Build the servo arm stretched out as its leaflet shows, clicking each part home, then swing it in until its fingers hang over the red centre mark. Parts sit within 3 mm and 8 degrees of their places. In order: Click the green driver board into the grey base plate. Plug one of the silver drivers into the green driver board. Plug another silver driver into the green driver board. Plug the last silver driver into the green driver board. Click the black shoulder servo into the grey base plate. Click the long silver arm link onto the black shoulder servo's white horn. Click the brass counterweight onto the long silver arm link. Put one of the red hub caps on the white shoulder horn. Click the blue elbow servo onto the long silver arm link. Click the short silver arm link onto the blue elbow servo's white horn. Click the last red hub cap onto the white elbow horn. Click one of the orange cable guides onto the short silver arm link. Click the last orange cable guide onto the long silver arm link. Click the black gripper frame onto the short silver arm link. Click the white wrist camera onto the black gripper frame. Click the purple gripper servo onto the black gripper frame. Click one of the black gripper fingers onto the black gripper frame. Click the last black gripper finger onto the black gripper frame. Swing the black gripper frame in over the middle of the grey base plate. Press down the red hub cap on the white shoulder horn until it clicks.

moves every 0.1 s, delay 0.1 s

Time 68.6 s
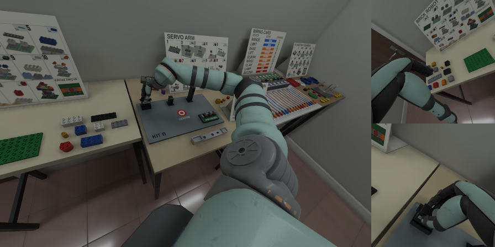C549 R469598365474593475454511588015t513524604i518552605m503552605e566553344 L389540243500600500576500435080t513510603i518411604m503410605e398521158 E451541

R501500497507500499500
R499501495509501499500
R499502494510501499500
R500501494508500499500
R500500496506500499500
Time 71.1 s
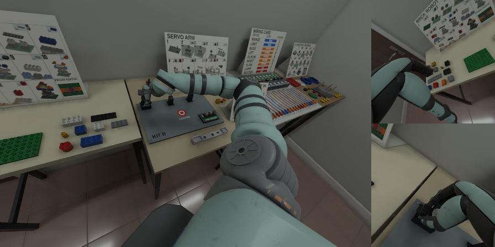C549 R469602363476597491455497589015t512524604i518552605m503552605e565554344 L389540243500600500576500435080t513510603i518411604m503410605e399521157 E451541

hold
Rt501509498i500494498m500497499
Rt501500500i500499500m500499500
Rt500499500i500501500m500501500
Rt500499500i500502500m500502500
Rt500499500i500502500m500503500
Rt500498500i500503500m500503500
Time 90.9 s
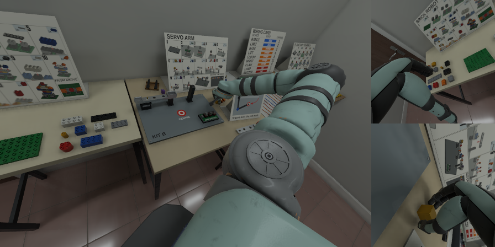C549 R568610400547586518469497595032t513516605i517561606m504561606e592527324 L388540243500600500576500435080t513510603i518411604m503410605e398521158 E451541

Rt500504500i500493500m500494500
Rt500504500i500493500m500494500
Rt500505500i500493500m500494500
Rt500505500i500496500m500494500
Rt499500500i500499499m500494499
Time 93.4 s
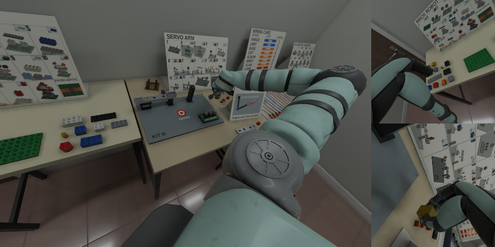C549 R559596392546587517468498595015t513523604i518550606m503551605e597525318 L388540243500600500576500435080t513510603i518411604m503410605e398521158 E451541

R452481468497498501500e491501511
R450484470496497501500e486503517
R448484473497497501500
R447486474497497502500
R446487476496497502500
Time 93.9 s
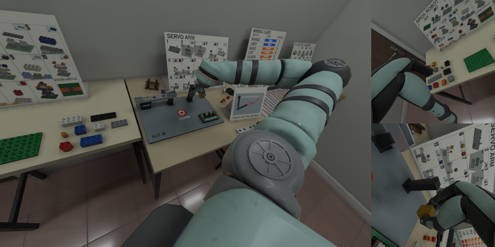C549 R532586375543589515463502593015t513523604i518550606m503551605e592525323 L389539243500600500576500435080t513510603i518411604m503410605e398521158 E451541

R444488478496497501500
R443489480497497501500
R443490484497497502500e451498526
R443492486497497502500
R443493488497497501500
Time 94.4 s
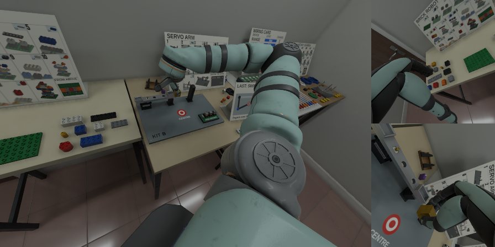C549 R501581365540591512458507590015t513523604i518550606m503551605e570525338 L389539243500600500576500435080t513510603i518411604m503410605e398521158 E451541

R442495490497497502500
R442498493498497502500
R445502496498497501500
R455508498499498501500e454503501
R468514500500498502500e466504499
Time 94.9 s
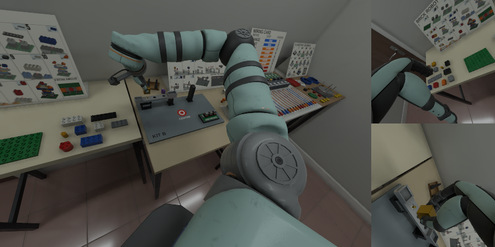C549 R469582360539592509453512588015t513523604i518550606m503551605e540525345 L389540243500600500576500435080t513510603i518411604m503410605e399521158 E451541

R484515501e483510501
R496514501e493511502
R500508501
hold
hold
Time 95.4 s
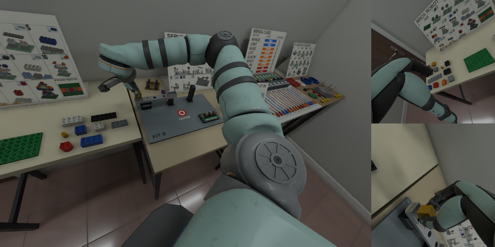C549 R462589360538592509452511587015t513523604i518550606m503551605e530528344 L389540243500600500576500435080t513510603i518411604m503410605e399521157 E451541

Ri499487495
hold
hold
R502498500
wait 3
R501499500499499501500
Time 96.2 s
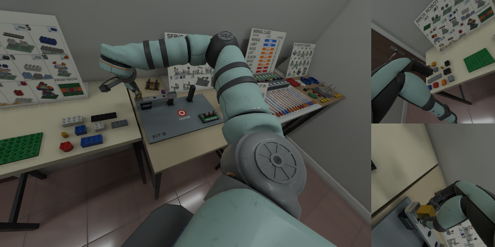C549 R463589361538592510452510587015t513523604i518550606m503551605e531528345 L389540243500600500576500435080t513510603i518411604m503410605e399521157 E451541

R501501501498498502500
R502502501
R501503500
hold
R501500499
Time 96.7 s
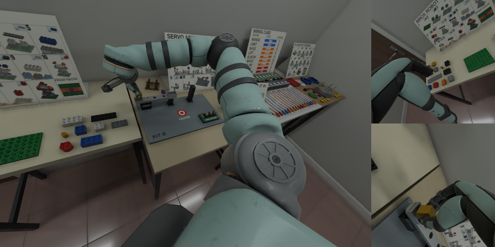C549 R463591361536593508450511586015t513523604i518550606m503551605e532529345 L389540243500600500576500435080t513510603i518411604m503410605e399521157 E451541

R502499501
R502499502
R501500500504500499500
R501501498508501498500
R500501497510501498500e486495497
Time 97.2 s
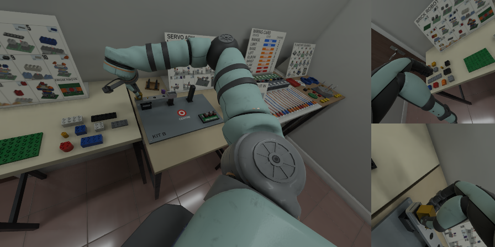C549 R463591362536593511450509586015t513523604i518550606m503551605e531529345 L389540243500600500576500435080t513510603i518411604m503410605e399521158 E451541

R500502496511500497500e483490495
R500501496509500497500e484492495
R500499497506500498500e487495496
R501499498503500499500
hold
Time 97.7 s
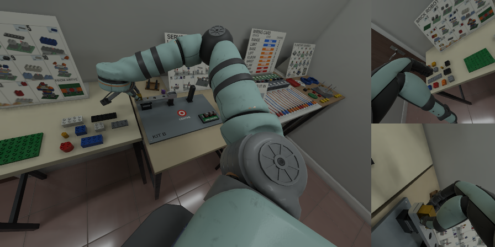C549 R462593361541588526451497587015t513523604i518550606m503551605e525525343 L389540243500600500576500435080t513510603i518411604m503410605e399521158 E451541

R501498499
hold
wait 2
R501501500500501499500
R501503500500502498500e492499498
R501504500e491497497
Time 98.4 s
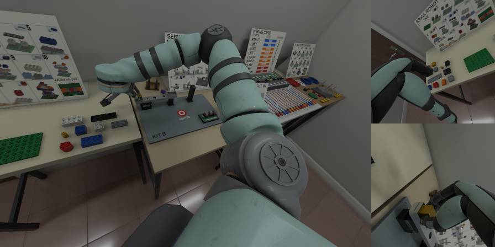C549 R463593361541587526452496587015t513523604i518550606m503551605e524525343 L389540243500600500576500435080t513510603i518411604m503410605e399521158 E451541

R501505500e496499499
Re497502500
hold
R502502501
R502500500
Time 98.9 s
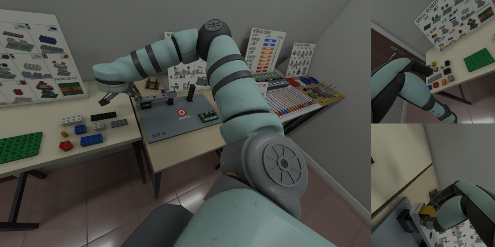C549 R462592361542587526453496588015t512522604i517549605m503550605e522523342 L389539243500600500576500435080t513510603i518411604m503410605e398521158 E451541

R502498500
R502497500499500500500
hold
hold
R501499499
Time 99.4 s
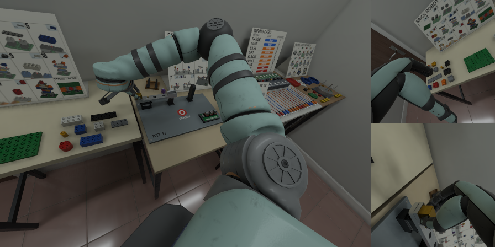C549 R463592360543587525453498588015t513522604i518549606m503550605e523522341 L389539243500600500576500435080t513510603i518411604m503410605e399521157 E451541

R501501500500501500500
R501502500
R501504500500501500500
R501506500
R501507500
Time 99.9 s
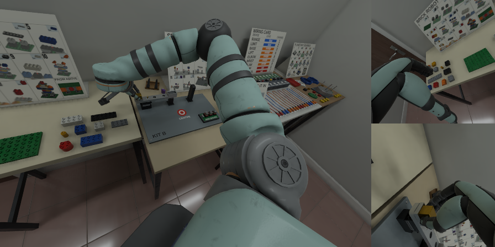C549 R462592361542587525454497589015t513522604i517549605m503550605e522523342 L389539243500600500576500435080t513510603i518411604m503410605e399521158 E451541

R502507500
hold
R502504500
R502501500
R502499500
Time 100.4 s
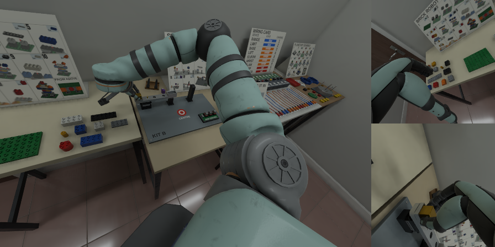C549 R462592361542587525454497589015t512522604i517549605m503550605e522523342 L389539243500600500576500435080t513510603i518411604m503410605e398521158 E451541

R502497500
hold
hold
R501500499
R501502499
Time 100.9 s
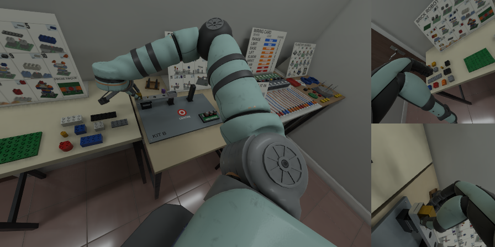C549 R463592361543587525454497589015t513522604i518549605m503550605e523522341 L389539243500600500576500435080t513510603i518411604m503410605e399521157 E451541

R501503500
R501505500
R501507500
R502509500e496504500
R502509500e494502499
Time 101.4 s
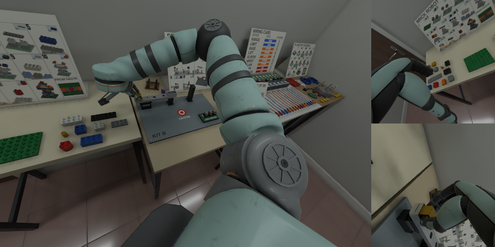C549 R462593361542587526454496589015t512522604i517549605m503550605e521523342 L389539243500600500576500435080t513510603i518411604m503410605e398521158 E451541

hold
R502505500
R502501501
R502499500
R502497500
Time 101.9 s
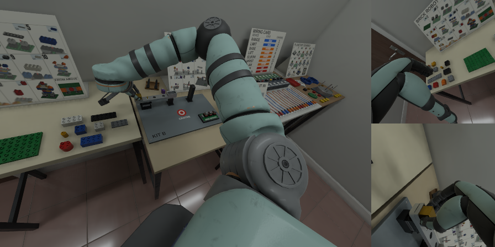C549 R462593361543587525454497589015t513521604i517548605m503550605e521522341 L389540243500600500576500435080t513510603i518411604m503410605e398521158 E451541

hold
hold
hold
R501498499
hold
R501500499
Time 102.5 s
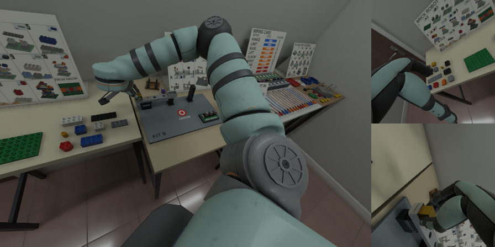C549 R463592361543587525454497589015t513522604i518549605m503550605e522522341 L389539243500600500576500435080t513510603i518411604m503410605e399521157 E451541

R501503500
R501504500500501499500
R501506500
R501509500
R502511500
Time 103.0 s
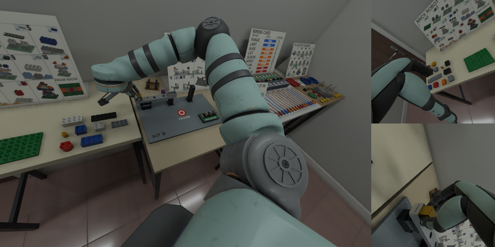C549 R462593361543587525455497589015t512522604i517548605m503550605e520522342 L389540243500600500576500435080t513510603i518411604m503410605e398521158 E451541

hold
hold
R502506501
R503501500
R502499500
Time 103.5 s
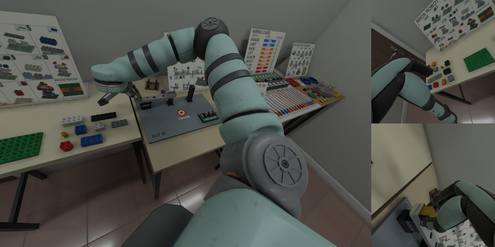C549 R462593361543587525455497589015t512521604i517548605m503550605e520522342 L388540243500600500576500435080t513510603i518411604m503410605e398521159 E451541

R502497500
R502496500
hold
hold
hold
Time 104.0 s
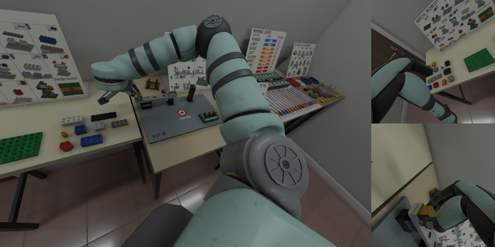C549 R463592361544586525455498589015t513521604i518549605m503550605e521521341 L389539243500600500576500435080t513510603i518411604m503410605e399521158 E451541

R501499499t501513497i499491497m500497499
Rt500505499i500497499m500499499
Rt500499500i500501500m500501500
Rt500499500m500501500
Rt500498500i500502500m500502500
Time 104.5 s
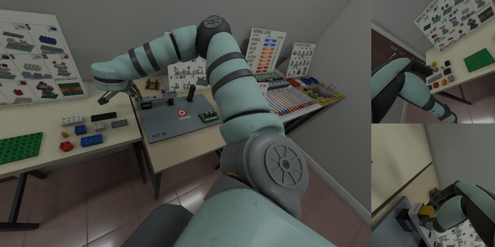C549 R463592361544586524455498589018t513520605i518550606m503551605e521521341 L389539243500600500576500435080t513510603i518411604m503410605e399521157 E451541

Rt500498500i500502500m500503500
Rt500496500i500506500m500506500
Rt500498500i500507500m500506500
Rt500501500
Rt500503500
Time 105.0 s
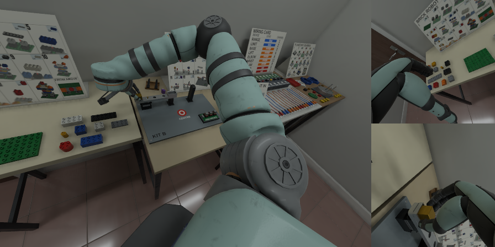C549 R462592361544586524455498589028t513517605i518557606m503557605e521521341 L389539243500600500576500435080t513510603i518411604m503410605e399521158 E451541

hold
R502497498500498501500
R502496496499497501500t500504500i500496500m500498500
R502496496t500506500i500494500m500495500
Rt500506500i500494500
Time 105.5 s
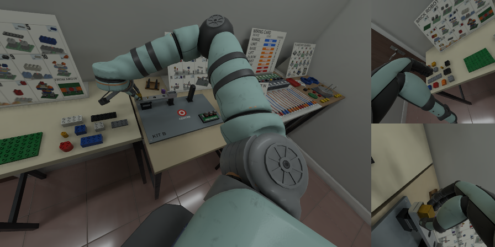C549 R463591360543587525452498588023t513521605i518556606m503557605e523521341 L389539243500600500576500435080t513510603i518411604m503410605e399521158 E451541

Rt500505500i500493500m500495500
Rt500500499i500498499m500497500
Rt500507498i500494498m500499499
Rt501513496i499491497m500498499
R501499499t502518494i499488496m500496498
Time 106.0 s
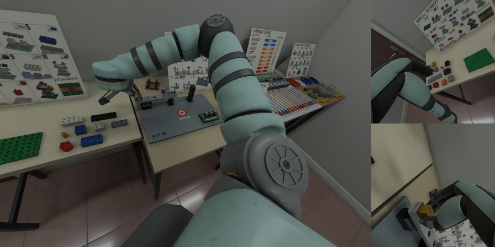C549 R463591360543587525452498588017t513524604i518553606m503554605e523521341 L389539243500600500576500435080t513510603i518411604m503410605e399521157 E451541

hold
R501500500t502516495m501495498
R501502500
R501503499
R501504499
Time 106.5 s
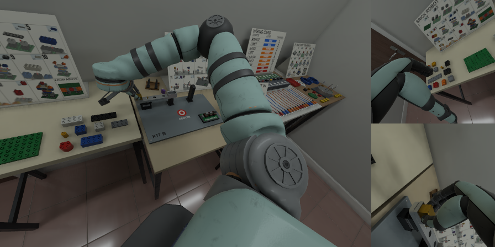C549 R463592360542587525452498588015t512526604i517553606m504553605e522521341 L389539243500600500576500435080t513510603i518411604m503410605e399521158 E451541

R501505500
R502506500
R502506500
R502505500
R502502500
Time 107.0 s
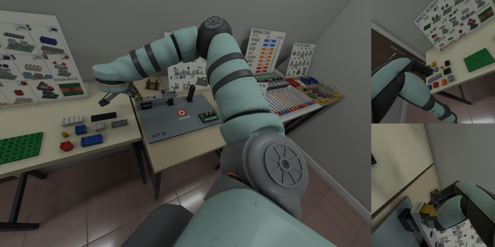C549 R462593360542587525452498588015t511526604i517553606m504554605e522522342 L389540243500600500576500435080t513510603i518411604m503410605e398521158 E451541

R502499500
R502497500
R502496500
R502496499
hold
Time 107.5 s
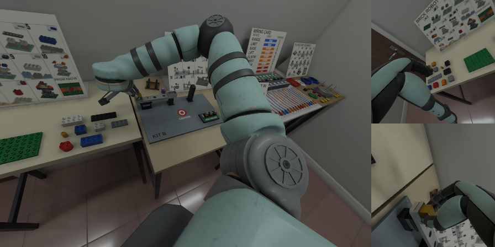C549 R463592360543587525452498588015t512525604i517553606m504553605e523521341 L389539243500600500576500435080t513510603i518411604m503410605e399521158 E451541

R501497499
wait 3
R501496499
hold
hold
Rt502512497i500491497m499496499
Rt501504499i500497499m500499499
Rt500499500i500501500m500501500
Ri499501500m501501500
Rt499498500i499502500m500502500
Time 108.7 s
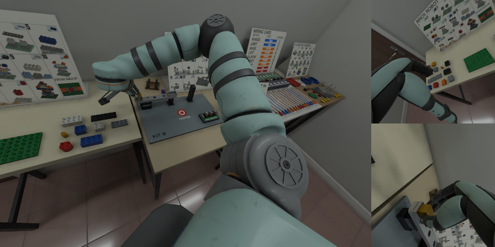C549 R463591360543587525452498588018t514524604i518554606m504555605e523520341 L389539243500600500576500435080t513510603i518411604m503410605e399521157 E451541

Rt500498500i500502500m500502500
Rt500494500i500507500m500506500
Rt500495500i500506499m500505500
hold
Ri500501500m499501500
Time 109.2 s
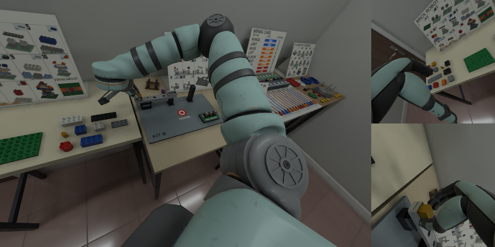C549 R463591360543587525452498588030t513519604i517561605m504560605e523520341 L389539243500600500576500435080t513510603i518411604m503410605e399521158 E451541

R501496499
R504484499500502500500
R510473500500505501500
R526470503499510503500
R544473505499515504500
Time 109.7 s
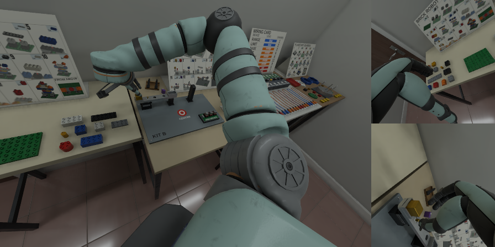C549 R466584360543588522457498590031t513518604i517561606m503561605e525517340 L389539243500600500576500435080t513510603i518411604m503410605e399521158 E451541

R555482508499519504500
R559492511499522504500
R559498513499523505500
R558501514500524505500
R559504516500526505500
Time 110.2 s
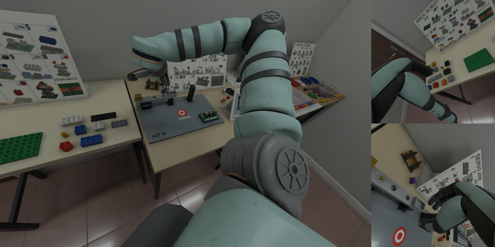C549 R496578366538592505495497600031t513518604i517561606m503561605e550514340 L389539243500600500576500435080t513510603i518411604m503410605e399521158 E451541

R559505517501527506500
R559507518502528506500
R558508519503528505500
R557509521504528505500
R556510522504529505500
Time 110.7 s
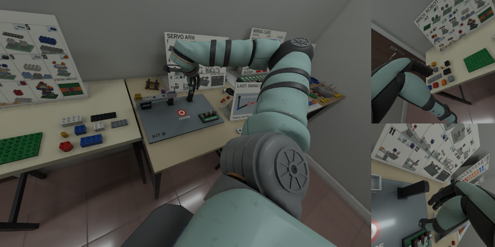C549 R527582376525596490545497589031t513518604i517561606m503561605e573521336 L389539243500600500576500435080t513510603i518411604m503410605e398521158 E451541

R556510523505529504500
R555511524506528504500
R554512525506527503500
R553512527506526502500
R551512528506525502500
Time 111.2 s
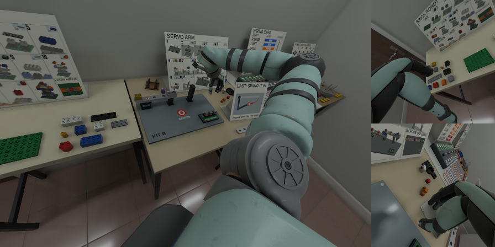C549 R556589390510599489585497553031t513518604i517561606m503561605e583526331 L389539243500600500576500435080t513510603i518411604m503410605e398521158 E451541

R550513529507525501500
R549514530507523500500
R547514531507521500500
R542514530506518500500
R535514527505514499500
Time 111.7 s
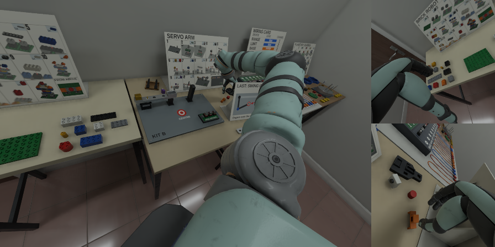C549 R582598408504600496599497511031t513518604i517561606m503561605e576528337 L389539243500600500576500435080t513510603i518411604m503410605e398521158 E451541

R525513520504510499500
R516510512503506499500
R508504505
R503500501502501499500
hold
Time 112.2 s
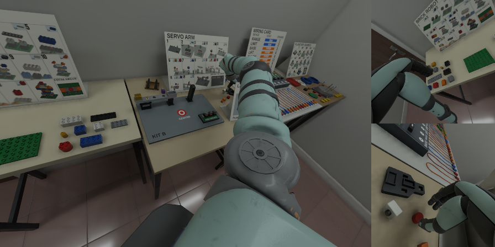C549 R591604416504600499600496497031t513518604i517561606m503561605e563540344 L389539243500600500576500435080t513510603i518411604m503410605e398521157 E451541

hold
hold
hold
R499498498
R499498497
hold
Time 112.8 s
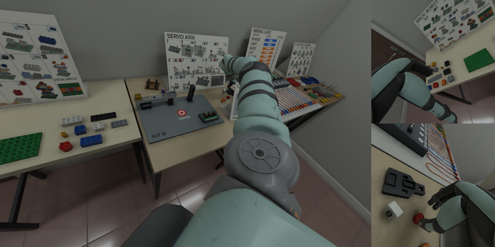C549 R591604416504600500600496497031t513518604i517561606m503561605e563540344 L389539243500600500576500435080t513510603i518411604m503410605e398521157 E451541

R500498498
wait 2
Rt500499500i500501500
Rt499493501i499508501m500493497
Rt499483501i497518500m501479481
Rt500476499i496523498m502478468
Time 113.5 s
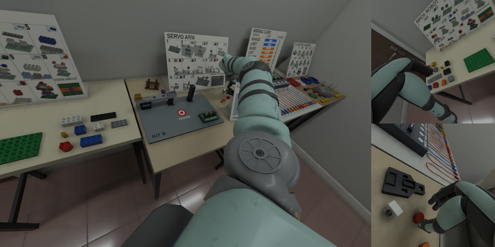C549 R591604416504600500600496497035t512514605i517566607m503556603e563540344 L389539243500600500576500435080t513510603i518411604m503410605e398521157 E451541

Rt500478498i496519497m502485465
Rm501495479
Ri499504499m500500490
Rm500500496
Rm500500497
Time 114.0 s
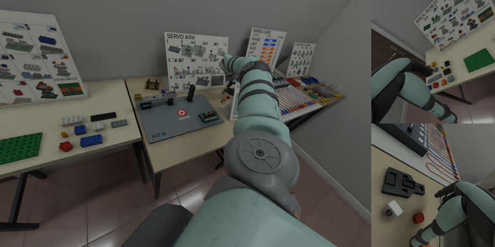C549 R591604416504600500600496497061t512489603i513589604m505537565e563540344 L389539243500600500576500435080t513510603i518411604m503410605e398521157 E451541

Rt500507502i500498501
R499500498t500513502i500493502
R499502498500499500500t500515501i500489501
R499502498t500511500i500489501
R499502498t500508500i500489500
R499502498500500501500t500510500i500489500
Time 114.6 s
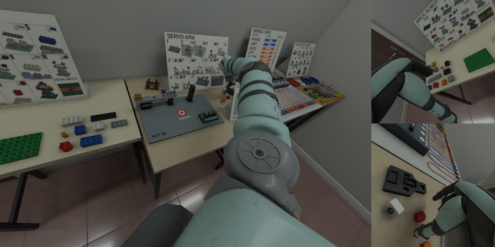C549 R591606416504600500600496498041t512504605i513578606m505537562e563540344 L389539243500600500576500435080t513510603i518411604m503410605e398521157 E451541

R499502499t500505500i500489500
R500502499500500500500i500495500
R500502498t500502500i500495500
R500502498
R500502498t500503500
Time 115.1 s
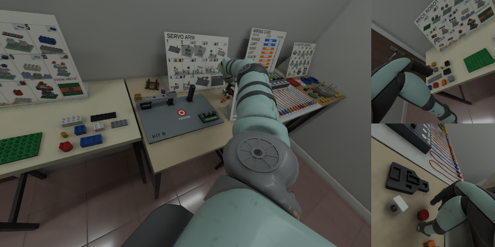C549 R590608416504600500600496498027t512512605i513565606m505536562e563542344 L389539243500600500576500435080t513510603i518411604m503410605e398521157 E451541

R500504498t500501500i500498500
R500506498t501505499i501494499m500500499
R500503498t500502500i500500499m500500501
Ri500501500m500500501
hold
